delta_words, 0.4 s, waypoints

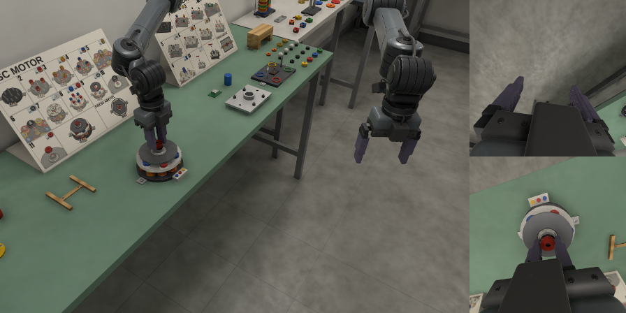R -205 692 863, 0 100 0, -62 0 -79, 29. L 354 570 674, 0 100 0, -100 0 0, 94. Base. Camera 788, 2 65 76, 100 -3 0

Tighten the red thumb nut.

R near 1 cw 32 close 6 L right 0 B500500500
